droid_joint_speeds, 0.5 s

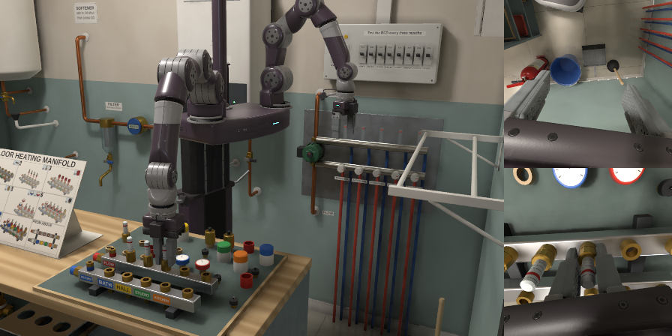R joints 58 61 22 71 0 27 9, 301 -574 950, 0 0 -100, 92 39 0, 23. L joints 15 0 37 117 0 26 -15, 324 257 1153, 0 0 -100, 0 100 0, 94. Torso joints 916. Base. Camera 1166 -1248 1505, -62 73 -28, 76 65 0

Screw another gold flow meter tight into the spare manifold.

[0.00, 0.00, 0.01, -0.01, 0.00, 0.00, 2.07, 1.00, 0.00, 0.00, 0.00, 0.00, 0.00, 0.00, 0.00, 0.00, 0.000, 0.000, 0.000, 0.000]
